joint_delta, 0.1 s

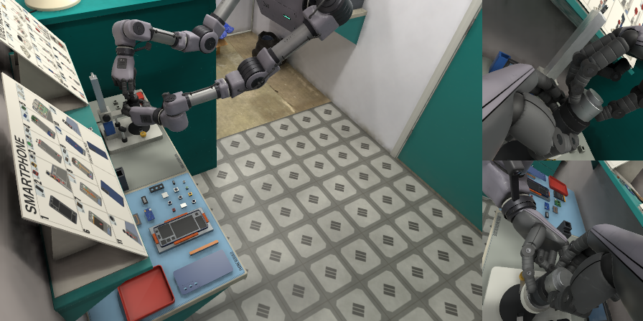R joints 41 -4 77 25 -92 -46, 645 -153 1052, 2 0 -100, 58 81 1, 29, tips 15 25 124, 22 69 125, 5 69 125, -12 41 58, -27 38 53. L joints 42 -17 39 72 -46 -10, 648 -146 1008, -13 -97 -23, -99 14 -2, 37, tips 15 -21 124, 23 -73 125, 5 -73 125, -12 -43 56, -28 -40 51. Torso joints 569. Base. Camera 977 945 1857, -43 -53 -73, -81 59 5

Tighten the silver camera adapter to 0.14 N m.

R447450568332568703485t501512497i499492498m500493498r500501498l500501498 L499500499499501500486t503469490i499513497m500516495r500500500l500500500 B500500500
